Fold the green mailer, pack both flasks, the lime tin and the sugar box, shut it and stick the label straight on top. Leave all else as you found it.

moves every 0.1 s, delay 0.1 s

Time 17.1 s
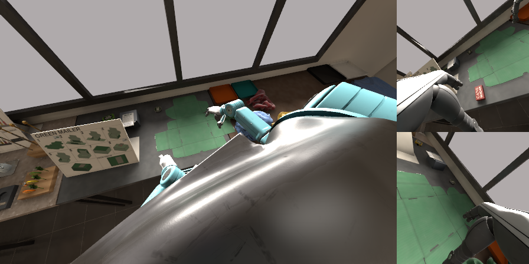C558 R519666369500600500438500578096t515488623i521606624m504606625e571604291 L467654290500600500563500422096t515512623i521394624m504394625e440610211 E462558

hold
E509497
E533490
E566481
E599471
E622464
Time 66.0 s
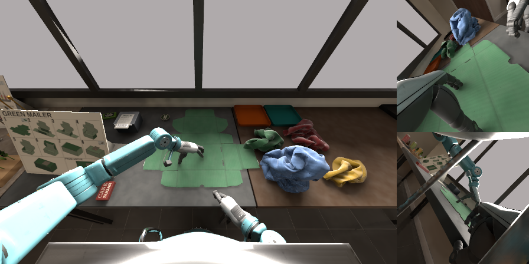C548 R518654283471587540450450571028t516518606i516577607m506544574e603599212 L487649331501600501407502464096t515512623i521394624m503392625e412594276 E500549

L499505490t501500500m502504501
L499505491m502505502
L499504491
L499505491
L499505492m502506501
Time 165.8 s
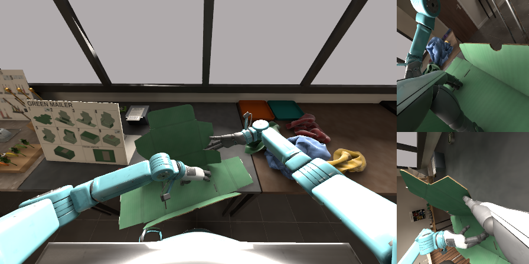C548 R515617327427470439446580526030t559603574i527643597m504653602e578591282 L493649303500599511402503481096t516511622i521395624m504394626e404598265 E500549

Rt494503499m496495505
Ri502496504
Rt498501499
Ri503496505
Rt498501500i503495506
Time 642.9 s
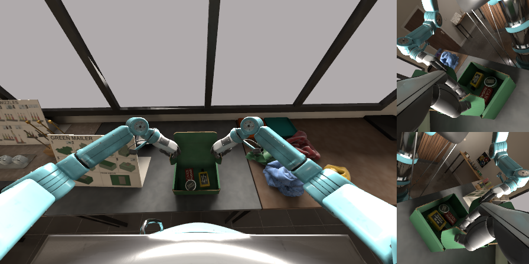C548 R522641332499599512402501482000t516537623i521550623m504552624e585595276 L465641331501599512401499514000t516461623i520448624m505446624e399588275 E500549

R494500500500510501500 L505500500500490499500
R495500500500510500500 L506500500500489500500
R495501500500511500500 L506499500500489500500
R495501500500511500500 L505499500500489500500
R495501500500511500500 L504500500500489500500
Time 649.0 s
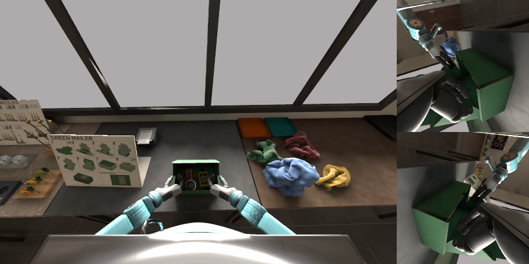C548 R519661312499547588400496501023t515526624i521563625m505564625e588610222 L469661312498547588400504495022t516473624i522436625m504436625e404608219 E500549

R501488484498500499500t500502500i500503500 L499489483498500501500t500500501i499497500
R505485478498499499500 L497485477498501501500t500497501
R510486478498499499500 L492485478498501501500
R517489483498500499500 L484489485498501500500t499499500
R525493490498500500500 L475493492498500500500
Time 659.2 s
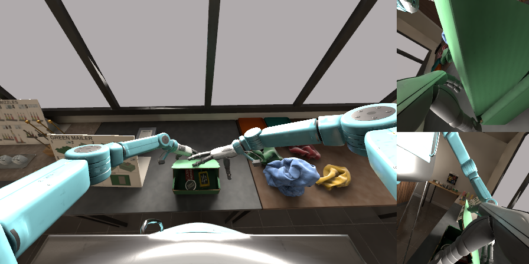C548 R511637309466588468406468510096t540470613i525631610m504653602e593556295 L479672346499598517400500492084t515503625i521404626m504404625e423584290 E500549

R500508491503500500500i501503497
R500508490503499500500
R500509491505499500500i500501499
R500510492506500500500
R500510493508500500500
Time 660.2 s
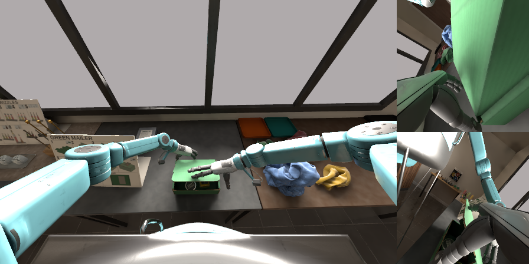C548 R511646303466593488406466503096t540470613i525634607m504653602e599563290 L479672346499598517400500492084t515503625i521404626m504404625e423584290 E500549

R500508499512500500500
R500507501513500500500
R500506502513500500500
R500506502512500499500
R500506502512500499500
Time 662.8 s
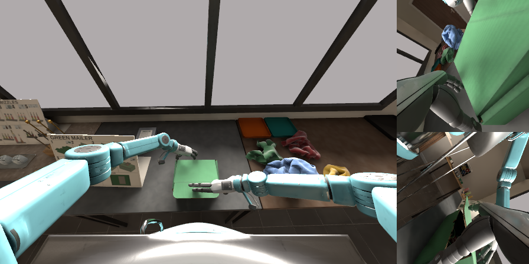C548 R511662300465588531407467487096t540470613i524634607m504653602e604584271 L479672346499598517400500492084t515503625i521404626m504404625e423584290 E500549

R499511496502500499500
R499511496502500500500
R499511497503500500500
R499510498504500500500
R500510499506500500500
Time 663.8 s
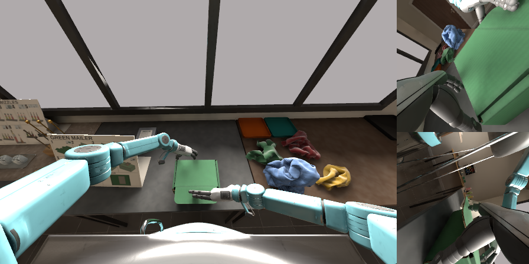C548 R511672300464579550407470480096t540470613i525634607m504653602e601598255 L479672346499598517400500492084t515503625i521404626m504404625e423584290 E500549

R500500505512500499500
R500500505512501499500
R500500504509501500500
hold
hold
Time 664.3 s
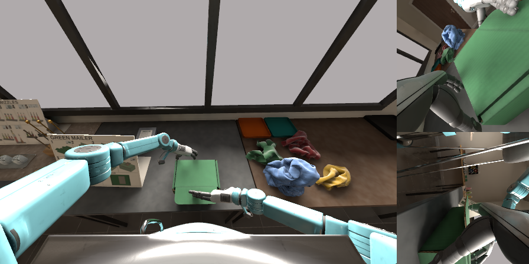C548 R511672302464570562407474476096t540470613i525635607m504653602e599602247 L479672346499598517400500492084t515503625i521404626m504404625e423584290 E500549

hold
hold
hold
R499502499504500500500
R500504499508500500500
R500505499510500500500
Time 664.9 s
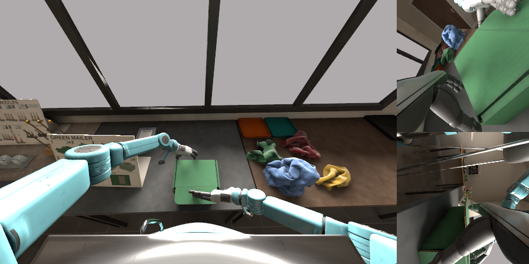C548 R511672302464568563407474475096t540470613i525634607m504653602e598603245 L479672346499598517400500492084t515503625i521404626m504404625e423584290 E500549

R501505500510500499500
R501505501510500499500
R501505502510500499500
R501505503509501499500
R501504504510501498500e484506486
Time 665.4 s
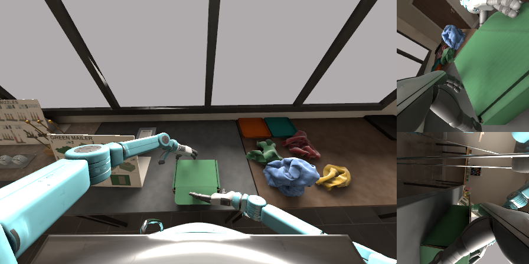C548 R511673303463556574407478470096t540469613i521636605m504653602e592608236 L479672346499598517400500492084t515503625i521404626m504404625e423584290 E500549

R501502505510501498500
R501501506510501497500
R501501507509501497500
R500500507508501498500
R500499506507502498500
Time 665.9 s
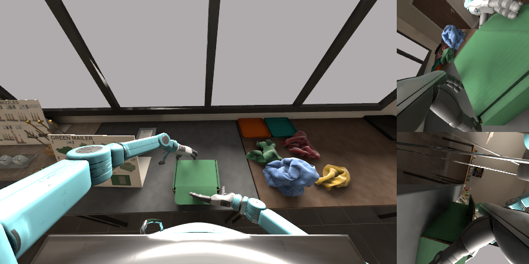C548 R511672306462542582407482467096t540469613i521638603m504653602e586611230 L479673346499598517400500492084t515503625i521404626m504404625e424585290 E500549

R500498506507502497500
hold
R500500503502501498500
hold
hold
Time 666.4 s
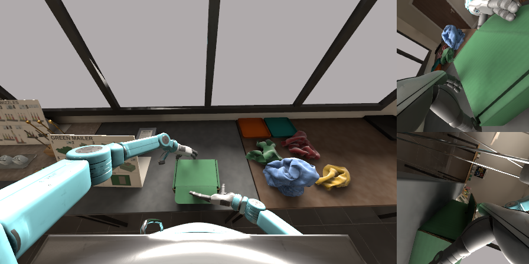C548 R511671307463537585407485466096t540469613i522637604m504653602e584611229 L479673346499598517400500492084t515503625i521404626m504404625e424585290 E500549

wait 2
R501495502498501498500
R501489500495501498500
R500485499492501499500
R500484497490500500500
R499485496488500500500i500501499
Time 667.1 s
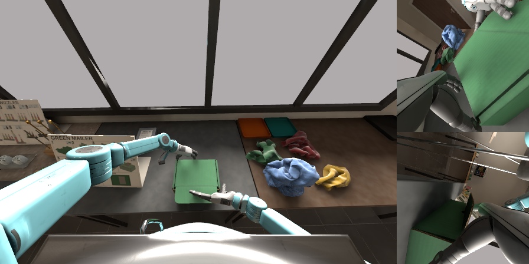C548 R511667306464545582407483469096t540469613i525634608m504653602e593608232 L479673346499598517400500492084t515503625i521404626m504404625e424585289 E500549

R499487496485500500500
R500490495484500500500
R501493493484499500500
R501496492484499500500
R501498493483500500500
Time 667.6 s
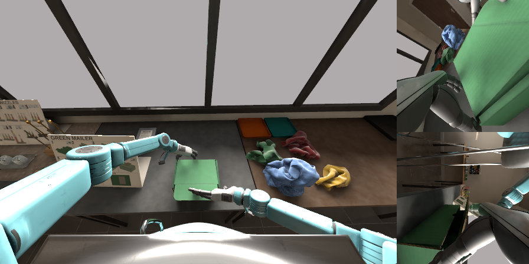C548 R511662303465563569406477473096t540469613i525633608m504653602e603600244 L479673346498598517400500492084t515503625i521404626m504404625e424585289 E500549

R501503493485500500500
R501508493486500500500
R500510493487499500500
R500510494488499500500
R500512495490500500500
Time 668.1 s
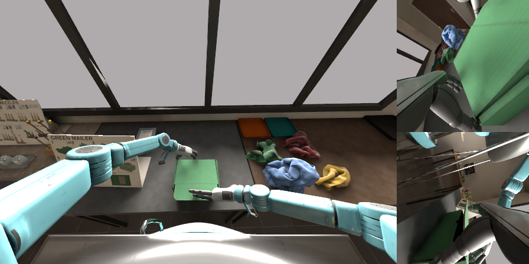C548 R512665298465579549406471481096t540469613i525633608m504653602e605593257 L479673346498598517400500492084t515503625i521404626m504404625e424585290 E500549

R500514495491500499500
R500514496493500500500
R501515498496500500500
R500516497496499500500
R499514498497499499500
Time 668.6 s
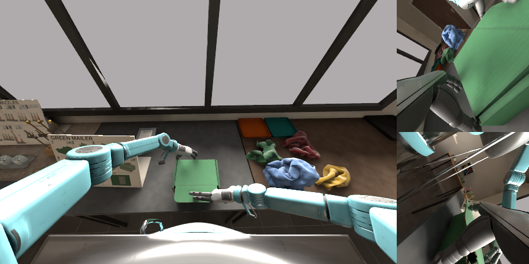C548 R512673296465586537406468485096t540469613i524634607m504653602e602594260 L479673346499598517400500492084t515503625i521404626m504404625e424585290 E500549

R499508499498500499500
hold
hold
hold
R501501501503499496500
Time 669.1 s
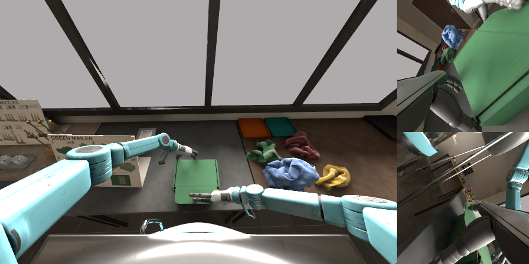C548 R512676295465587534406468486096t540469613i524634607m504653602e600595261 L479673346499598517400500492084t515503625i521404626m504404625e424585290 E500549

R502502502506498492500
R502502503508498492500i501501499
R501502503509498493500
R500503503510499493500
R500503504511499493500
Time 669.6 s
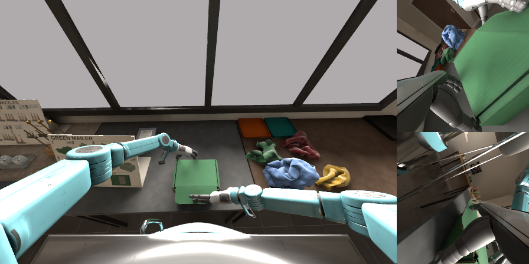C548 R512676297473586544404480480096t540469613i523636605m504653602e601593263 L479673346499598517400500492084t515503625i521404626m504404625e424585290 E500549

R500504504511499494500
R500504505512499495500
R499504505512499495500
R499503505512499495500
R499502505513499496500
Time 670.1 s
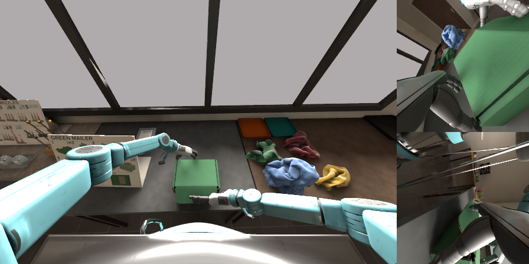C548 R512676299476576561404491474096t540469613i522637604m504653602e600597259 L479673346499598517400500492084t515503625i521404626m504404625e424585290 E500549

R499502505513500496500
R500502505513500496500
R500501506513500497500
R500501505513501498500
R500500505513501498500
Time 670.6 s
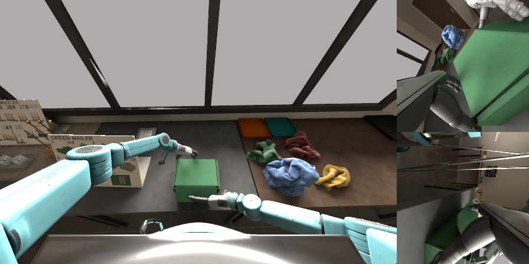C548 R512674302476562575404499471096t540469613i522637604m504653602e598603246 L479673346499598517400500492083t514503625i521404626m504404625e424585290 E500549

R500500506513501498500
R501500506512502498500 Lt501499500
R503502505508502498500
Lt502500500
R502502503502502498500
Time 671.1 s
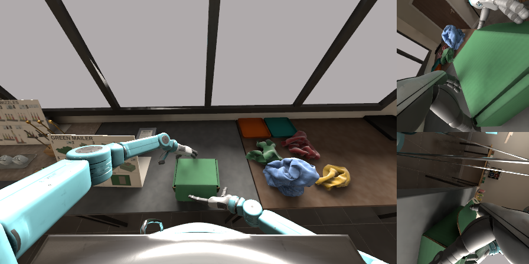C548 R512673303476550583405503470096t540469613i523638603m504653602e593608233 L479673347499598517400500492082t513502625i521404626m504404625e424585290 E500549

R502502503 Lt503500500
Lt503500500
Lt504500500
Lt504500500
Lt504501499
R502503504
R502505505503502499500
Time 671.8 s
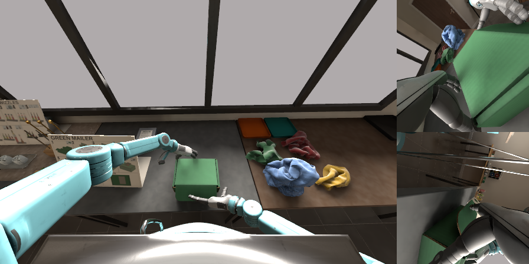C548 R512673303476550583405504471096t540469613i523638603m504653602e592608232 L479673346499599517400500492083t515502624i521404626m504404625e424585290 E500549

R502507507504502499500e482509483 Lt504501500
R503506508505502498500
R503503509505502498500
R502501510505502498500
R502500510505502499500 Lt503500501
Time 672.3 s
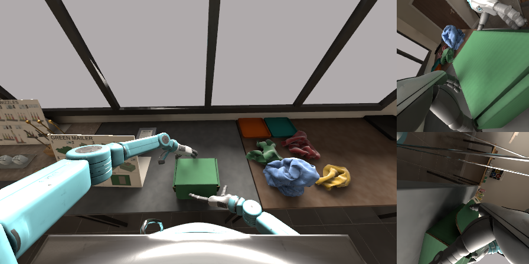C548 R512674306476544586404505471096t540469613i524638603m504653602e586611227 L479672347499598517400500492084t516503624i521404626m504404625e424584290 E500549

R501498509506502499500 Li501499499
R502497508506502499500 Lt502499501
R502496509505502499500 Lt502498501
R502496508504502499500
Lt502497500
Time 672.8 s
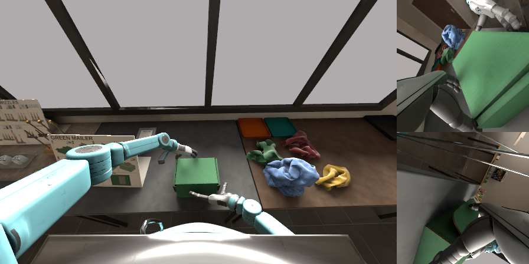C548 R512673308476537590405508471096t540469613i527638603m504653602e582612224 L478672347498598517400500492085t515504624i521404625m504404625e424584290 E500549

R501499505502503500500
Li502499500
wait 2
Li502500501
R500498504501502500500 Lt502499501
R499495504504501501500
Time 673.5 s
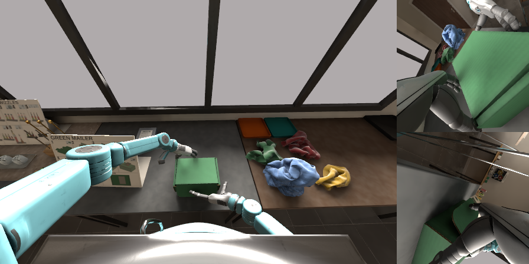C548 R512672309476536590405509471096t540469613i527638603m504653602e581612224 L478672347498598517400500491083t515502624i521403625m504404625e424584290 E500549

R498492504505500502500 Lt502499501
R499492504505501502500
R500491505504502503500 Lt502500500i501499500
R501491506503502504500 Lt500496500i500502500m500501500
R501491507502502504500 Lt500491501i500505501m500503500
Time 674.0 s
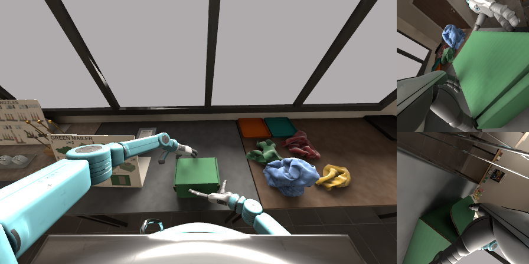C548 R512668310474529592405507471096t540469613i525638604m504653602e578613221 L478672347498598517400500491084t515502625i521403626m504404625e424584290 E500549

R501491507502502504500 Lt500487501i500508501m500505500
R501491508502502504500 Lt501492501i500506501m500503500
R500491508501501504500 Lt501498500i501503500m499500500
R499491507501501503500 Lt501504500i501500500m500498500
R500492507502501503500 Lt501506500i501498500
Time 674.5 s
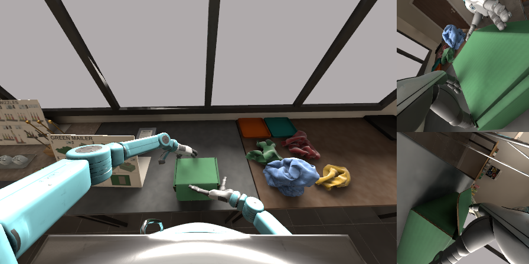C548 R511663313472525593404500471096t540469613i524635606m504653602e577613222 L479672346499599517400500491069t515493626i520409626m504408625e424584290 E500549

R500494505501500503500 Lt500509499i501495499m500497500
R501496503 Li501495499
Li501495499
R500500500
hold
